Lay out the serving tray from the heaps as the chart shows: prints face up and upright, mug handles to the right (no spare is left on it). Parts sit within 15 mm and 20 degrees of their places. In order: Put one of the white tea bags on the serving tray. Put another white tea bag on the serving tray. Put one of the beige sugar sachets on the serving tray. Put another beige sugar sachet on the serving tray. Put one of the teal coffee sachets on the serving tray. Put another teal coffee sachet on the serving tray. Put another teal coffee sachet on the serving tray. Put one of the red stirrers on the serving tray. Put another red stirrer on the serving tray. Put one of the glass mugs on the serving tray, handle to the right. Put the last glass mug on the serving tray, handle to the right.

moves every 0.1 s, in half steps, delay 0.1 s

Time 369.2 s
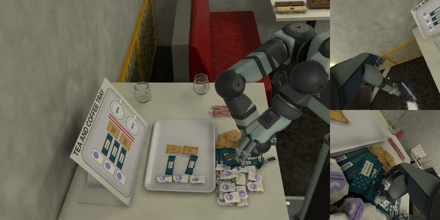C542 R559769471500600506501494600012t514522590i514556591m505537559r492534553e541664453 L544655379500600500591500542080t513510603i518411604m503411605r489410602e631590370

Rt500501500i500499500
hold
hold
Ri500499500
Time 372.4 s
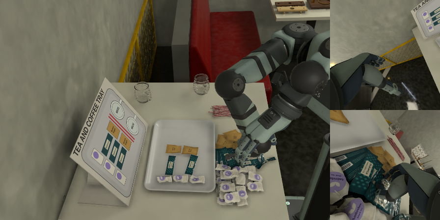C542 R559769471500600506501494600009t515523591i515554591m505536561r492534554e541664453 L544655379500600500591500542080t513510603i518411604m503411605r489410602e631590370

hold
hold
Rt500501499i500499500
Rm500500499
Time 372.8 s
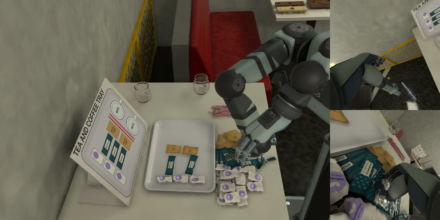C542 R559769471500600506501494600009t515523591i515554591m505536561r492534554e541664453 L544655379500600500591500542080t513510603i518411604m503411605r489410602e631590370

Rr500500499
Rt500501500i500499500m500500498
hold
Ri500499500
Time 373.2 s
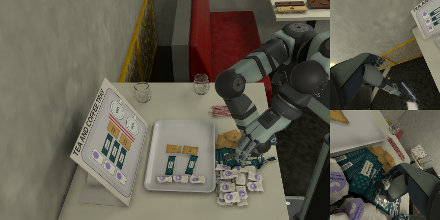C542 R559769471500600506501494600008t515524590i515553591m505536560r492534553e541664453 L544655379500600500591500542080t513510603i518411604m503411605r489410602e631590370

Rt500501500
Ri500499500
hold
Rt500501500i500499500
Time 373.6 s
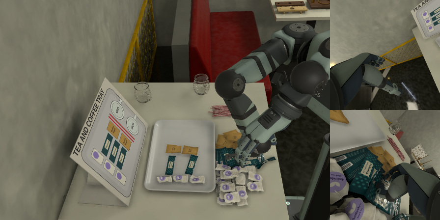C542 R559769471500600506501494600007t515525590i515552591m505536559r492534553e541664453 L544655379500600500591500542080t513510603i518411604m503411605r489410602e631590370

Rr500501499
hold
Rt500501500i500499500
hold
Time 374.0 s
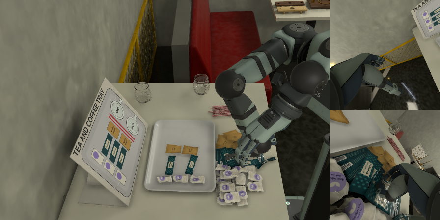C542 R559769471500600506501494600006t515525590i515552591m505536559r492534552e541664453 L544655379500600500591500542080t513510603i518411604m503411605r489410602e631590370

hold
hold
Rr500499501
R501498501m500500501
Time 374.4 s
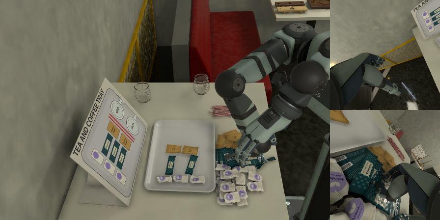C542 R559769471500600506501494600005t515526590i515551591m505536559r492535552e541664453 L544655379500600500591500542080t513510603i518411604m503411605r489410602e631590370

R504492502
R508486503
R511482503m500500501r500500501
R514478503
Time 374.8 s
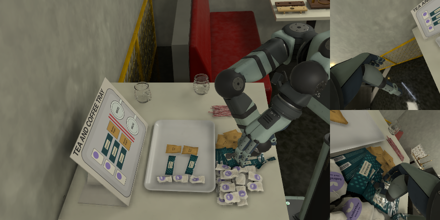C542 R559768471500600506501494600005t515526590i515551591m505536560r492534553e540663453 L544655379500600500591500542080t513510603i518411604m503411605r489410602e631590370

R510472502
R504466502
R501466501
R501472501
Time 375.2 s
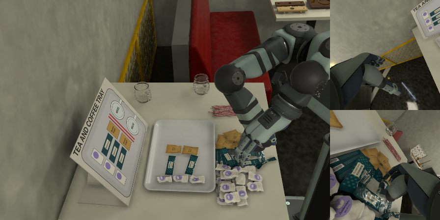C542 R561761471500600506501494600005t515526590i515551591m505536560r492534554e540658454 L545655379500600500591500542080t513510603i518411604m503411605r489410602e631590370

R501484501
Rm500500501
R501498501
hold
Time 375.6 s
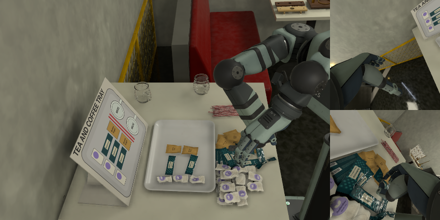C542 R561758471500600506501494600005t515526590i515551591m505536561r492534554e539655454 L544655379500600500591500542080t513510603i518411604m503411605r489410602e631590370

hold
hold
hold
hold
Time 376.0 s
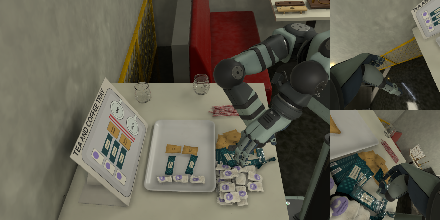C542 R561758471500600506501494600005t515526590i515551591m506536561r492534554e539655454 L544655379500600500591500542080t513510603i518411604m503411605r489410602e631590370

hold
Ri500502500m500500501r500500502
hold
hold
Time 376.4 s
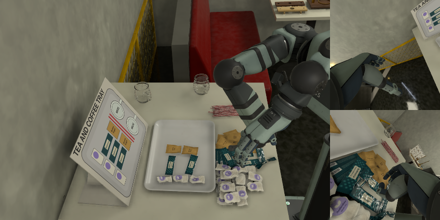C542 R561758471500600506501494600005t515526590i515551591m506536561r492534554e539655454 L544655379500600500591500542080t513510603i518411604m503411605r489410602e631590370

hold
hold
hold
hold
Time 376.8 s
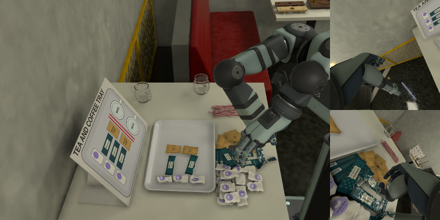C542 R561758471500600506501494600006t515526590i515553591m506536562r492534556e539655454 L544655379500600500591500542080t513510603i518411604m503411605r489410602e631590370

hold
hold
hold
hold
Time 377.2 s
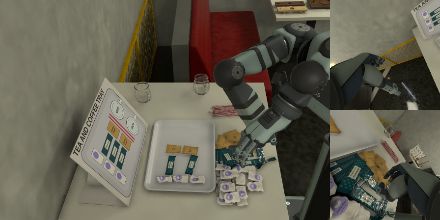C542 R561758471500600506501494600006t515526590i515553591m506536562r492534556e539655454 L544655379500600500591500542080t513510603i518411604m503411605r489410602e631590370

hold
hold
hold
hold
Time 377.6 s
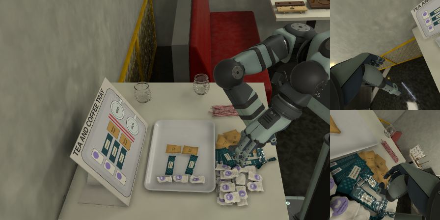C542 R561758471500600506501494600006t515526590i515553591m506536562r492534556e539655454 L544655379500600500591500542080t513510603i518411604m503411605r489410602e631590370

hold
hold
hold
hold
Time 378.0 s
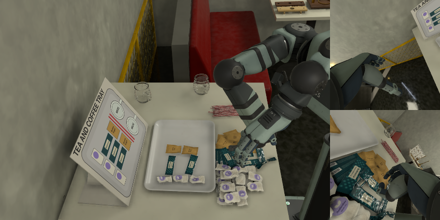C542 R561758471500600506501494600006t515526590i515553591m506536562r492534556e539655454 L544655379500600500591500542080t513510603i518411604m503411605r489410602e631590370

hold
hold
hold
hold
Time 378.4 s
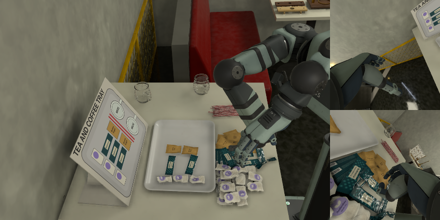C542 R561758471500600506501494600006t515526590i515553591m506536562r492534556e539655454 L544655379500600500591500542080t513510603i518411604m503411605r489410602e631590370

hold
hold
hold
hold
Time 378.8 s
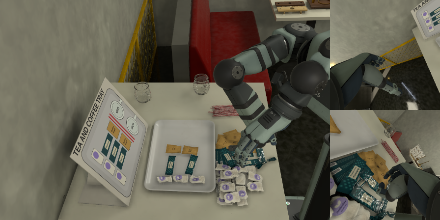C542 R561758471500600506501494600006t515526590i515553591m506536562r492534556e539655454 L544655379500600500591500542080t513510603i518411604m503411605r489410602e631590370

hold
hold
hold
hold
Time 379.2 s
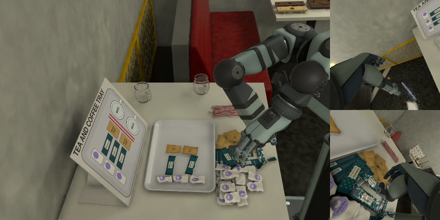C542 R561758471500600506501494600006t515526590i515553591m506536562r492534556e539655454 L544655379500600500591500542080t513510603i518411604m503411605r489410602e631590370

hold
hold
hold
hold
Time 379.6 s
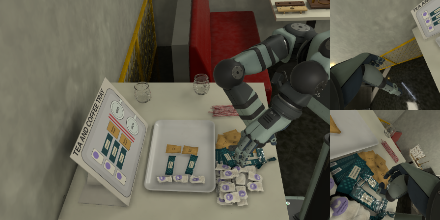C542 R561758471500600506501494600006t515526590i515553591m506536562r492534556e539655454 L544655379500600500591500542080t513510603i518411604m503411605r489410602e631590370

hold
hold
hold
hold
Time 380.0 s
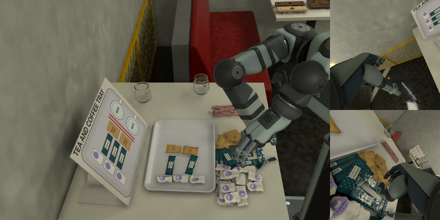C542 R561758471500600506501494600006t515526590i515553591m506536562r492534556e539655454 L544655379500600500591500542080t513510603i518411604m503411605r489410602e631590370

hold
hold
R489510503t499497500i499502500
R474520502503500500500t499494500i499505500
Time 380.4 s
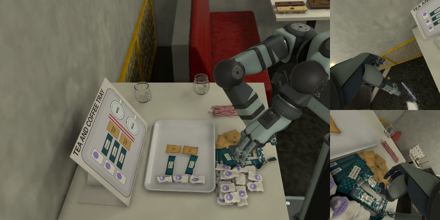C542 R561758471500600506501494600006t515526590i515553591m506536562r492534556e539655454 L544655379500600500591500542080t513510603i518411604m503411605r489410602e631590370

R469524502t499491500i499509500
R470526501503500500500t499492501
R483526502t499495500
R494522503
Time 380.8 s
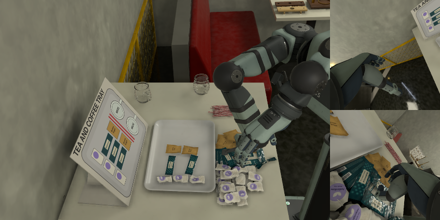C542 R555763471500600508501492600017t514519590i514561591m506536562r492534556e539658455 L544655379500600500591500542080t513510603i518411604m503411605r489410602e631590370

R500520503
R503518503
hold
R503502500
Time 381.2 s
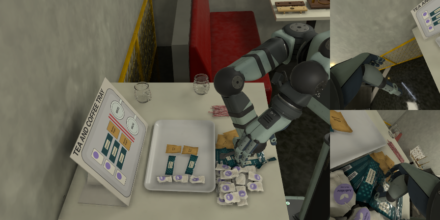C542 R554767471500600508501492600020t513517590i514562591m506536562r492534556e540662454 L545655379500600500591500542080t513510603i518411604m503411605r489410602e631590370

hold
R501500501t500503500i500497500
Rt500501500i500498500r500500499
Rt500501500m500500498r500500498
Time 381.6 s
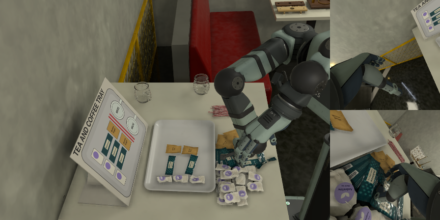C542 R554768471500600508501492600019t513517590i514562591m506536562r492534556e540663454 L544655379500600500591500542080t513510603i518411604m503411605r489410602e631590370

Rt500501500i500498500m500501500r499500500
Rr499500500
Rm500500499r500500499
Rt501501500m500500501r500500501
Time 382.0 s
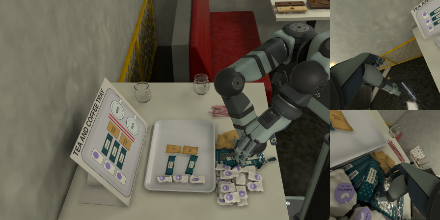C542 R554768471500600508501492600017t513519590i514559591m506537562r491534555e540663454 L544655379500600500591500542080t513510603i518411604m503411605r489410602e631590370

Ri500499500m500499500r501500500
Rm500500501r500500501
Rt500504500i500496500
Rt500505500i500496500
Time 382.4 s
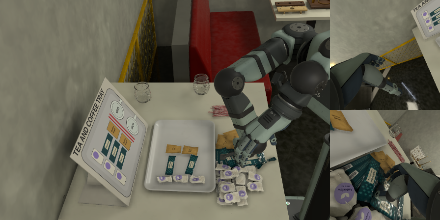C542 R554768471500600508501492600015t514520590i514558591m506536562r492534555e540663454 L544655379500600500591500542080t513510603i518411604m503411605r489410602e631590370

Ri500495500
Ri500495500
Rt500502500
Rt500502500i500495500
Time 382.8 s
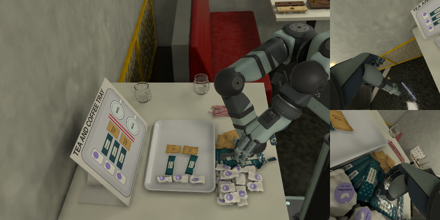C542 R554768471500600508501492600008t514524590i515553591m506536562r491534555e540663454 L544655379500600500591500542080t513510603i518411604m503411605r489410602e631590370

Rt500502500i500495500
Rt500503500
Rt500503500i500495500
Rt500503500i500495500
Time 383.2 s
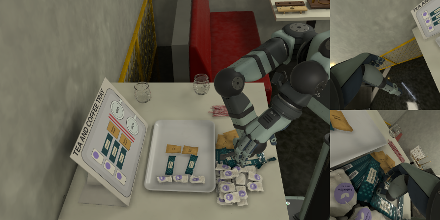C542 R554768471500600508501492600003t514527590i515548592m506536562r491534555e540663454 L544655379500600500591500542080t513510603i518411604m503411605r489410602e631590370

Rt500504500
Rt500504500i501495499
Rt500504500i501495499
Rt500504500
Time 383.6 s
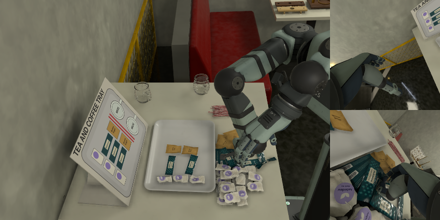C542 R554768471500600508501492600000t514530591i516544592m506536562r491534555e540663454 L544655379500600500591500542080t513510603i518411604m503411605r489410602e631590370

Rt500503500i500498499
Rt500502498i500497497m500500499r500500499
Rt501503498m500500498r500500498
hold
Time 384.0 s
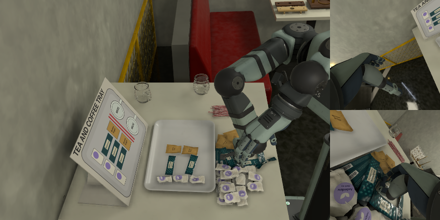C542 R554768471500600508501492600000t514531591i516543593m506537562r491534555e540663454 L545655379500600500591500542080t513510603i518411604m503411605r489410602e631590370

Rm500500498
Rr500500499
hold
hold
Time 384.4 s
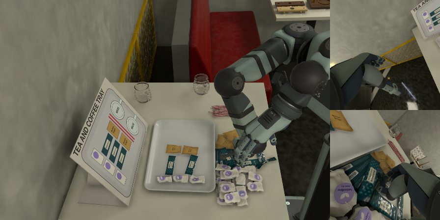C542 R554768471500600508501492600000t514531591i516543592m506537560r491534553e540663454 L544655379500600500591500542080t513510603i518411604m503411605r489410602e631590370

hold
hold
hold
hold
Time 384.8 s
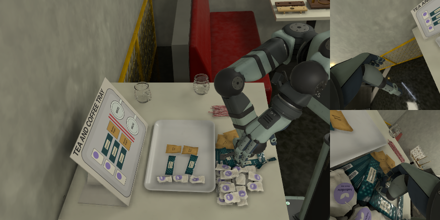C542 R554768471500600508501492600000t514531591i516543592m506537560r491534553e540663454 L544655379500600500591500542080t513510603i518411604m503411605r489410602e631590370

hold
hold
hold
hold
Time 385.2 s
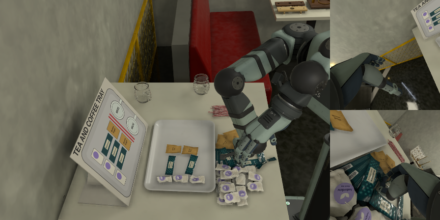C542 R554768471500600508501492600000t514531591i516543592m506537560r491534553e540663454 L545655379500600500591500542080t513510603i518411604m503411605r489410602e631590370

hold
hold
hold
hold
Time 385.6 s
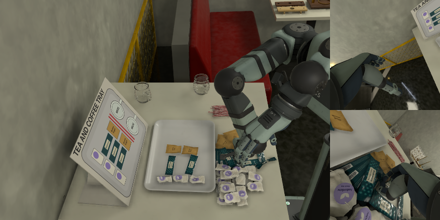C542 R554768471500600508501492600000t514531591i516543592m506537560r491534553e540663454 L544655379500600500591500542080t513510603i518411604m503411605r489410602e631590370

hold
hold
hold
hold
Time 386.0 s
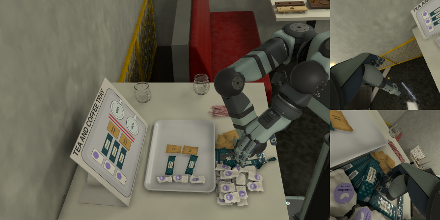C542 R554768471500600508501492600000t514531591i516543592m506537559r491534553e540663454 L544655379500600500591500542080t513510603i518411604m503411605r489410602e631590370

hold
hold
hold
hold
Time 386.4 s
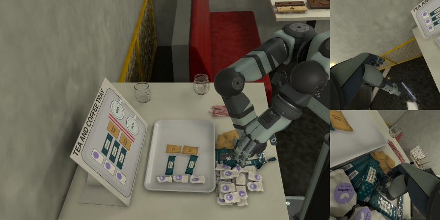C542 R554768471500600508501492600000t514531591i516543592m506537559r491534553e540663454 L544655379500600500591500542080t513510603i518411604m503411605r489410602e631590370

hold
hold
hold
hold
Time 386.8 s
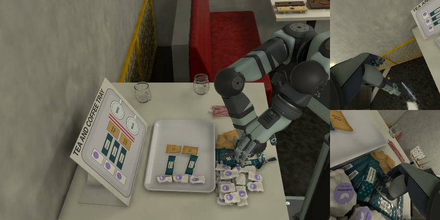C542 R554768471500600508501492600000t514531591i516543591m506537559r491534553e540663454 L545655379500600500591500542080t513510603i518411604m503411605r489410602e631590370

hold
hold
hold
hold
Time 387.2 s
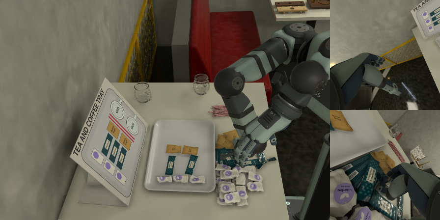C542 R554768471500600508501492600000t514531591i516543591m506537559r491534553e540663454 L544655379500600500591500542080t513510603i518411604m503411605r489410602e631590370

hold
Rt500502499
hold
hold
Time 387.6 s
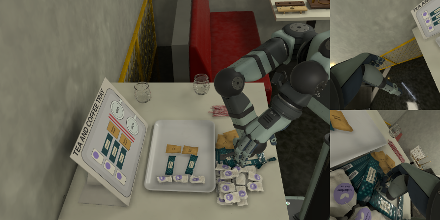C542 R554768471500600508501492600000t514531590i516543591m506537559r491534553e540663454 L544655379500600500591500542080t513510603i518411604m503411605r489410602e631590370

hold
hold
hold
hold
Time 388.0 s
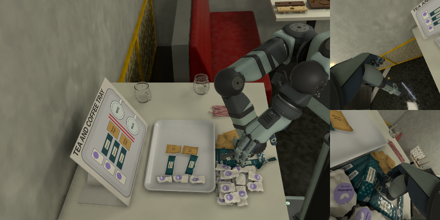C542 R554768471500600508501492600000t514531590i516543591m506537559r491534553e540663454 L544655379500600500591500542080t513510603i518411604m503411605r489410602e631590370

hold
hold
hold
hold
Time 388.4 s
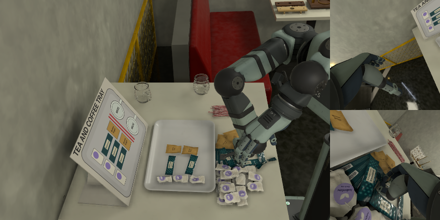C542 R554768471500600508501492600000t514531590i516543591m506537559r491534553e540663454 L544655379500600500591500542080t513510603i518411604m503411605r489410602e631590370

R501492501
R501482501
R501470501
R501462501
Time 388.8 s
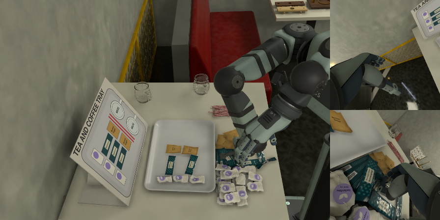C542 R554766471500600508501492600000t514531590i516542591m506537559r491534553e540661454 L544655379500600500591500542080t513510603i518411604m503411605r489410602e631590370

R501464501
R500470503
R500482503
hold
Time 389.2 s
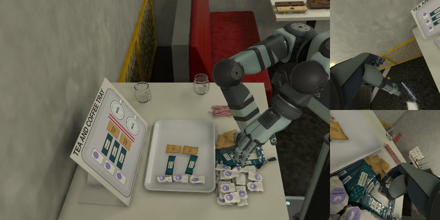C542 R554759471500600508501492600000t514531590i516542591m506537559r491534553e539654455 L545655379500600500591500542080t513510603i518411604m503411605r489410602e631590370

R501498501
hold
hold
R486490497
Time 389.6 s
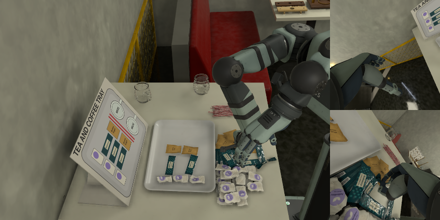C542 R554758471500600508501492600000t514531590i516542591m506537559r491534553e539654456 L544655379500600500591500542080t513510603i518411604m503411605r489410602e631590370

R469482494500498500500
R455482490499490499500
R444486487496478498500
R437494486494470497500
